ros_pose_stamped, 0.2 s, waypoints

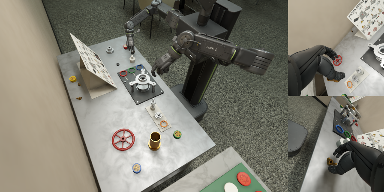R 349 -396 27, 0 0 -100, 41 91 0, 35, tips 13 16 104, 20 64 106, 5 64 105, -8 34 56, -18 33 50. L 473 191 336, 0 0 -100, -98 19 0, 50, tips 13 -8 105, 20 -71 105, 5 -71 105, -8 -34 56, -18 -33 50. Base. Camera 831 656 916, -29 -52 -80, -87 49 0
right_pose: {position: {x: 0.3494, y: -0.3961, z: 0.0275}, orientation: {x: -0.209, y: -0.978, z: 0.000, w: 0.001}}
right_gripper: {position: 0.0350}
right_thumb: {thumb_x: 0.0129, thumb_y: 0.0160, thumb_z: 0.1041}
right_index: {index_x: 0.0200, index_y: 0.0637, index_z: 0.1057}
right_middle: {middle_x: 0.0048, middle_y: 0.0637, middle_z: 0.1053}
right_ring: {ring_x: -0.0081, ring_y: 0.0340, ring_z: 0.0556}
right_little: {little_x: -0.0180, little_y: 0.0328, little_z: 0.0500}
left_pose: {position: {x: 0.4731, y: 0.1910, z: 0.3365}, orientation: {x: -0.635, y: 0.772, z: 0.002, w: 0.001}}
left_gripper: {position: 0.0501}
left_thumb: {thumb_x: 0.0127, thumb_y: -0.0080, thumb_z: 0.1047}
left_index: {index_x: 0.0198, index_y: -0.0706, index_z: 0.1054}
left_middle: {middle_x: 0.0052, middle_y: -0.0707, middle_z: 0.1050}
left_ring: {ring_x: -0.0084, ring_y: -0.0338, ring_z: 0.0559}
left_little: {little_x: -0.0182, little_y: -0.0330, little_z: 0.0505}
base: {forward: 0.0000, left: 0.0000, turn_left: 0.000}

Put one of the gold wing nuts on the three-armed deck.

right_pose: {position: {x: 0.3493, y: -0.3961, z: 0.0146}, orientation: {x: -0.209, y: -0.978, z: 0.000, w: 0.000}}
right_gripper: {position: 0.0349}
right_thumb: {thumb_x: 0.0131, thumb_y: 0.0157, thumb_z: 0.1041}
right_index: {index_x: 0.0200, index_y: 0.0629, index_z: 0.1052}
right_middle: {middle_x: 0.0054, middle_y: 0.0628, middle_z: 0.1057}
right_ring: {ring_x: -0.0081, ring_y: 0.0341, ring_z: 0.0558}
right_little: {little_x: -0.0180, little_y: 0.0329, little_z: 0.0502}
left_pose: {position: {x: 0.4732, y: 0.1913, z: 0.3364}, orientation: {x: -0.635, y: 0.772, z: 0.001, w: 0.001}}
left_gripper: {position: 0.0500}
left_thumb: {thumb_x: 0.0129, thumb_y: -0.0077, thumb_z: 0.1047}
left_index: {index_x: 0.0204, index_y: -0.0710, index_z: 0.1054}
left_middle: {middle_x: 0.0052, middle_y: -0.0707, middle_z: 0.1049}
left_ring: {ring_x: -0.0084, ring_y: -0.0338, ring_z: 0.0560}
left_little: {little_x: -0.0181, little_y: -0.0330, little_z: 0.0506}
base: {forward: -0.0001, left: 0.0000, turn_left: 0.000}
